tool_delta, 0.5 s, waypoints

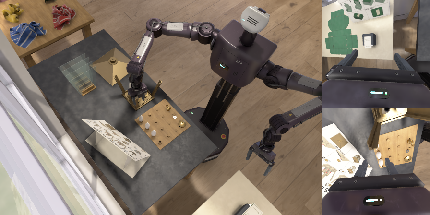R -46 1474 842, 9 98 -17, 87 0 49, 52. L 589 1327 391, -10 88 -46, -52 35 78, 110. Base. Camera 1725, 6 88 48, 100 -7 0

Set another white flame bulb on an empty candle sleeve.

R378524603500500500500 L500499501500500500500 B500500500
